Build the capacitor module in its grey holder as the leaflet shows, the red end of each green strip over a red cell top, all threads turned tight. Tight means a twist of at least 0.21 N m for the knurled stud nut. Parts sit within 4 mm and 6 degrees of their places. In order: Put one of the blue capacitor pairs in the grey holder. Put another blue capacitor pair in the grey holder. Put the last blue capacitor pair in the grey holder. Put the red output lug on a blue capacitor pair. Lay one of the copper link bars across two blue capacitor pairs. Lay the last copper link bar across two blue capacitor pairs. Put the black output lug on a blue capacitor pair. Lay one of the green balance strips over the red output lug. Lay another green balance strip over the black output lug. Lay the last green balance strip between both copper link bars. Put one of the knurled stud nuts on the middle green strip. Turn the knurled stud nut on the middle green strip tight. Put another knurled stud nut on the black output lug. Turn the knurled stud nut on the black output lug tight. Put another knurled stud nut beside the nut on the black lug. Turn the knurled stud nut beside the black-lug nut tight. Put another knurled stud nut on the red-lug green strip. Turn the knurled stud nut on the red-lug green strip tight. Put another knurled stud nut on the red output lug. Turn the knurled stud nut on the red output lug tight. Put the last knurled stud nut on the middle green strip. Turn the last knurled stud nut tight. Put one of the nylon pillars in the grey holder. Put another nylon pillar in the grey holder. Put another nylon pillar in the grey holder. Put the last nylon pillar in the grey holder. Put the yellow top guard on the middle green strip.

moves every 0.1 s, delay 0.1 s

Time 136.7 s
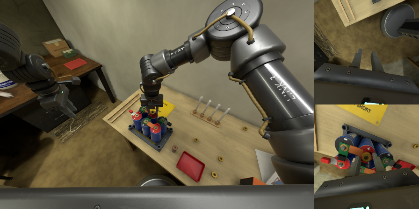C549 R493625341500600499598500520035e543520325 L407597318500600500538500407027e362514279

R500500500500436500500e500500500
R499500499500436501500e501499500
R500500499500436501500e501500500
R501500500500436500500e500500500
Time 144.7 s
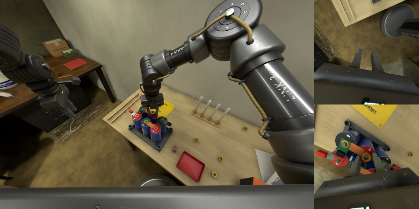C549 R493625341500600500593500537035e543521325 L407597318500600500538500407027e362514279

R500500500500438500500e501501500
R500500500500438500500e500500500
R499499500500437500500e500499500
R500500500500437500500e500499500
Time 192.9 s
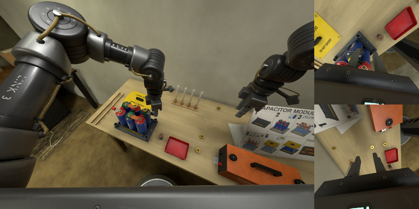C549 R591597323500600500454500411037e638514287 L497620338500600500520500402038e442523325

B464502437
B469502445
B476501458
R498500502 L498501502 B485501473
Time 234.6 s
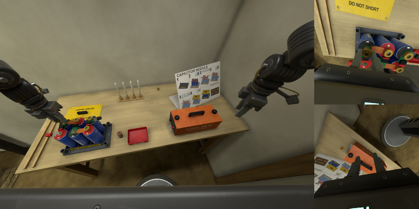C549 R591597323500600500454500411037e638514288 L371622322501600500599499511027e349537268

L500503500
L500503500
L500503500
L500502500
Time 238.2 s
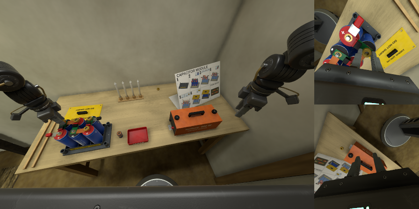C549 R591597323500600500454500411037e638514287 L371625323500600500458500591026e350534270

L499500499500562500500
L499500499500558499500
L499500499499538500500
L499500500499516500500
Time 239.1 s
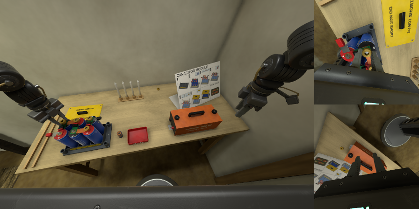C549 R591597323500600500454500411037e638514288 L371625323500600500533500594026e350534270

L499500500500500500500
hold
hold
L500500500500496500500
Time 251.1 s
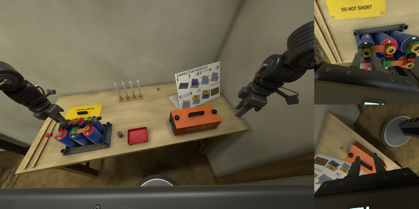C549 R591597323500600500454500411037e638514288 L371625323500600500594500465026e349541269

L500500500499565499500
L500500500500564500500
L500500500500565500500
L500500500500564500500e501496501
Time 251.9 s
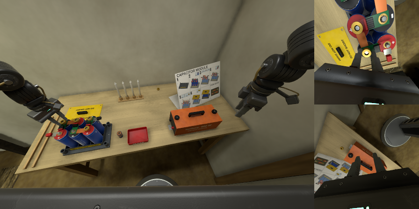C549 R591597323500600500454500411037e638514288 L371625323500600500446500416026e349539269

L500500500499564499500
L500500500500563500500
L500500500500564500500
L500500500500565500500e501497501
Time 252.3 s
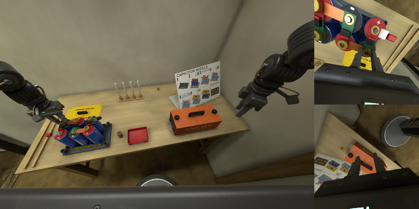C549 R591597323500600500454500411037e638514287 L371625323500600500401500488026e350537270

L500500499500565500500
L500500499500564500500
L500500500500564499500e501495500
L500500500500564499500
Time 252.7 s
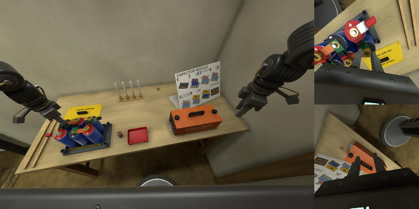C549 R591597323500600500454500411037e638514287 L371625323500600500429500570026e350536270

L500500500500564500500
L500500500500564500500
L500500500499563500500e501495501
L500500500499551500500
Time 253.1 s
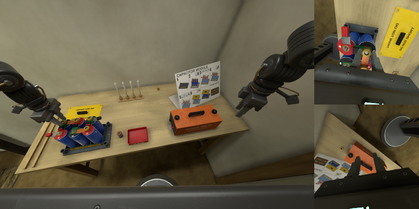C549 R591597323500600500454500411037e638514288 L371625323500600500508500600026e350535270

L500500500500528500500
hold
hold
hold
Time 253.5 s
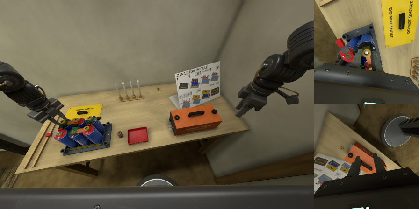C549 R591597323500600500454500411037e638514288 L371625323500600500533500595026e350534270

L500500500500500500510
L500500500500500500509
hold
hold
L500500499500488500500
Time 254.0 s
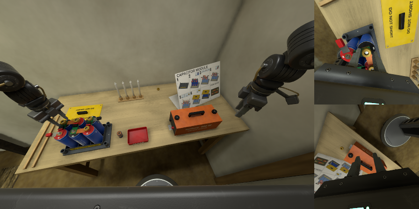C549 R591597323500600500454500411037e638514288 L371625323500600500533500595035e350534270

L500499499500466500500
L500499499500448500500e500501500
L500499500500441500500
L500500501500442500500
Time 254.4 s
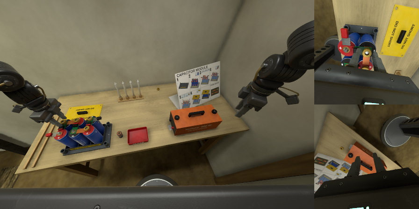C549 R591597323500600500454500411037e638514288 L371625323500600500474500596035e350535270

L500500500500441500500
L500500500500440501500e500503501
L500500499500441501500
L501500500500441500500e500500500
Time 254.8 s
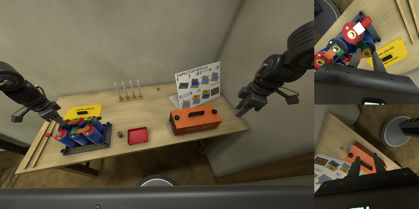C549 R591597323500600500454500411037e638514288 L371625323500600500412500547035e350536270

L500500500500441500500
L500500500500441501500
L500500500500441501500
L500500500500441500500e499502499
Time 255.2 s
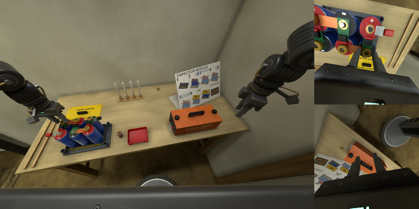C549 R591597323500600500454500411037e638514288 L371625323500600499406500467035e350538270

L500500500501440500500
L500500500500440501500
L500500499500441501500
L500499500500442500500e501500501
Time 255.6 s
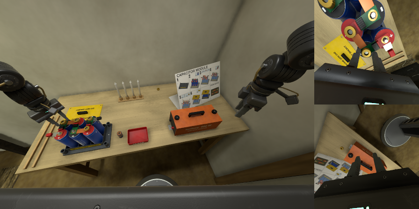C549 R591597323500600500454500411037e638514288 L371625323500600500460500408035e349539270

L500500500500441500500
L500500500500453500500
L500500500500474500500
hold
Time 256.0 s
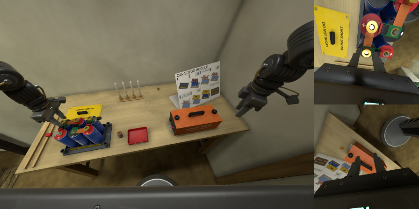C549 R591597323500600500454500411037e638514288 L371625323500600500522500402035e349539269

hold
hold
L500500500500500500465
hold
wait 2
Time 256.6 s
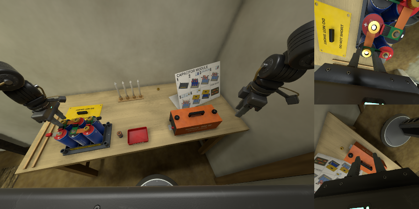C549 R591597323500600500454500411037e638514288 L371625323500600500522500403027e349539269

hold
hold
L500499500500512500500
L500499500500531500500
L500500500500547500500e501497501
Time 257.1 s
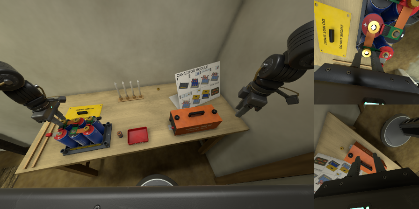C549 R591597323500600500454500411037e638514287 L371625323500600500512500401026e349539269

L500500500500553500500
L500500500500554500500
L500500500500553500500e501497501
L500500500500554500500
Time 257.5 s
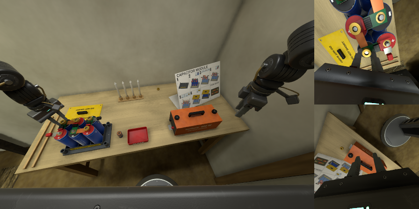C549 R591597323500600500454500411037e638514288 L371625323500600500443500418026e349538270

L500500500500554500500
L500500500500554499500
L500500500500553499500e501495500
L500500500500545500500
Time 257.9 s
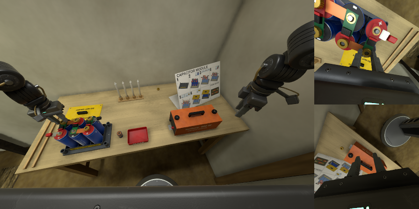C549 R591597323500600500454500411037e638514288 L371625323500600500402500478026e350537270

L500500499500533500500
L500499499500523500500
L500499500500518500500
L500499500500517500500
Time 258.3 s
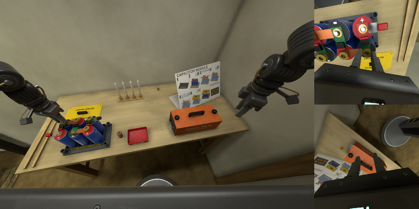C549 R591597323500600500454500411037e638514287 L371625323500600500403500522026e350536269

L500499500500517500500
L500499500500518500500
L500500500500518500500
L500500500500515500500
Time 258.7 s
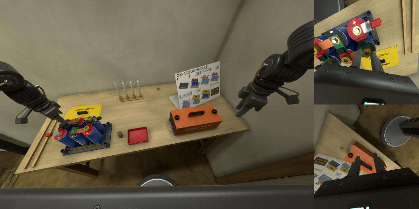C549 R591597323500600500454500411037e638514287 L371625323500600500411500545026e350536270

L500500499500511500500
L500500500500498500500
hold
hold
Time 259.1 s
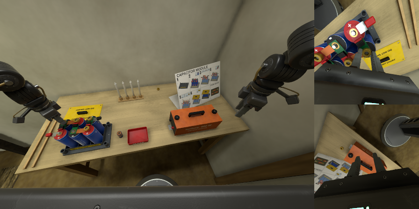C549 R591597323500600500454500411037e638514288 L371625323500600500414500551026e350537270

hold
hold
R504510509500499500500 L500500500500500500511
R509520520500498500500 L501498500
R514533532500497500500 L506490499500503500500
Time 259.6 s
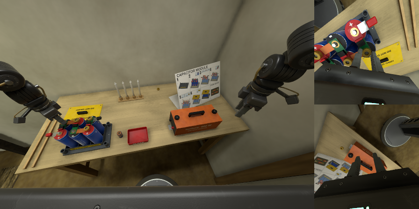C549 R592599326500600500454500411037e638516290 L371625323500600500414500550037e350537270

R517540540500496500500 L513481499500507500500
R520544543500496500500 L526473496500513500500
R520545544501496500500 L539468493500519500500
R520545544501496500500 L546467491500523500500e512474511
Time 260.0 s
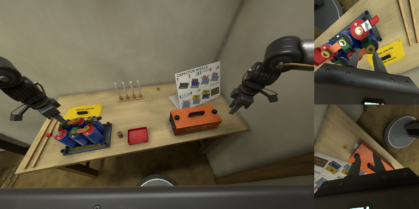C549 R598615341500600499459499409037e634526299 L378617322500600500421500561037e351532271

R520546544501495500500e486533527 L548467491500524500500e517466513
R519547544501495500500e485540527 L547468492499524500500e519464514
R518549542501496500500e482541526 L545469492499523500500e519468514
R517550539501497500500e479543525 L537475493499519499500e517476512
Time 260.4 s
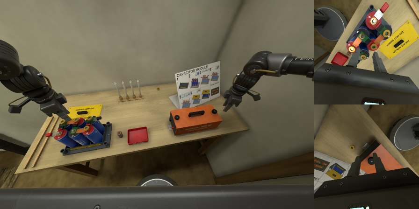C549 R606633359500600499465499407037e627540310 L397604319499600501444499583037e358519276

R514550534501497500500 L526482495499514499500
R510542526501497500500 L513491497
R506530518 L505496499
R504516510
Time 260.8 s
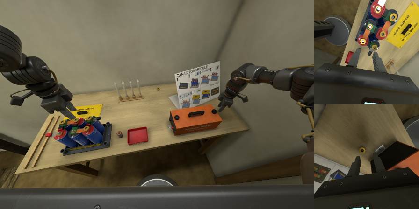C549 R611652371500600499468499405037e618554318 L406597317500600500459500591037e361514278

R501507504 L500500499500500500500
hold
hold
hold
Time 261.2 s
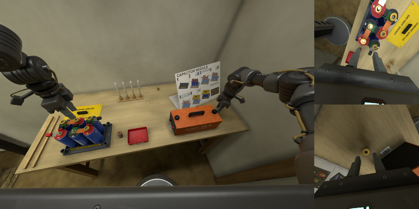C549 R611655373500600499468499405037e617556319 L406597317500600500459500591037e361514279

hold
hold
hold
R500510501
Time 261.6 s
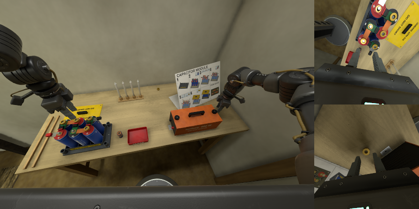C549 R611655373500600500468500405037e617556319 L406597317500600500459500591037e361514279

R500520503
R500526502
R500524501501499499500 L500500501
R500519500
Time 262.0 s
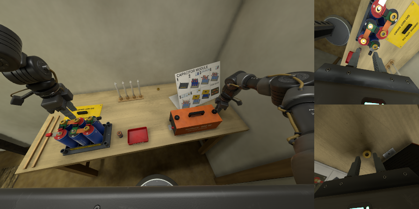C549 R611664374500600500469500405037e614562320 L406597317500600500459500591037e361514278

R500512500
hold
hold
hold
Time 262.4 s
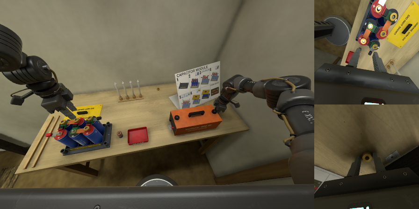C549 R611667374501600500469501405037e613564321 L406597317500600500459500591037e361514279

R500500499500500500463
hold
hold
hold
hold
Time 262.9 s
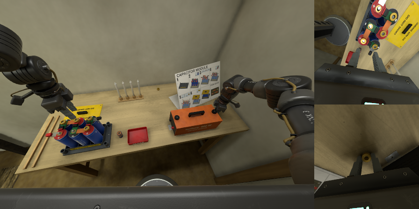C549 R611667374501600500469501405027e613564320 L406597317500600500459500591037e361514279

hold
R500497500
R499485500500499500500
R497470500500497500500
R491453501500490500500
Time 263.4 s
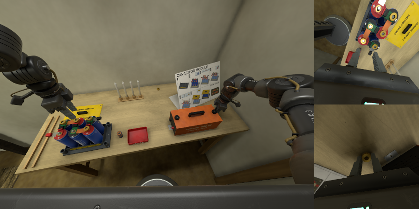C549 R611662374501600501471501404027e615560320 L406597317500600500459500591037e361514279

R484443500500481500500
R475439501500471500500
R469444500499464500500
R462458501499456500500
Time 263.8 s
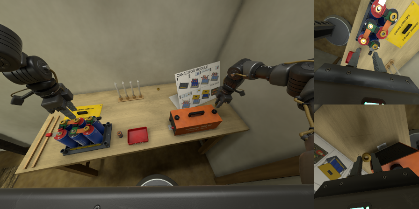C549 R602639374500600501507501400027e616544319 L406597317500600500459500591037e361514279

R457472501499450500500
R454484501499447500500e479486510
R454489502500446500500e479491510
R455492502500446501500
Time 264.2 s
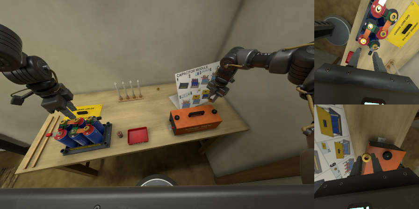C549 R585630374500600500570500429027e609537322 L406597317500600500459500591037e362514279

R454491501500446501500
R454491500500446500500e472492511
R455491501500447500500e471492510
R455492502500446500500e468492510
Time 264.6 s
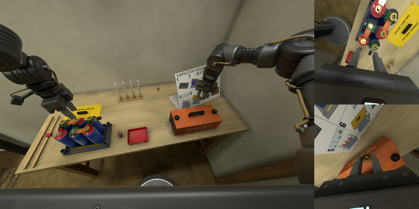C549 R566627374500600500600500496027e598533326 L406597317500600500459500591037e362514279

R455491502500446500500e465487508
R454492501500446500500e465492508
R454491501500446501500e465493507
R455491501500446501500e464492505
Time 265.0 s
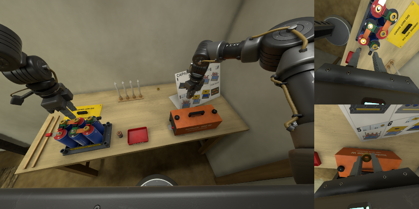C549 R548624374500600500575500566027e583529329 L406597317500600500459500591037e362514279

R456491501501446500500e463495505
R455492501501446500500
R455492501500447500500
R455492501500447500500e459496500
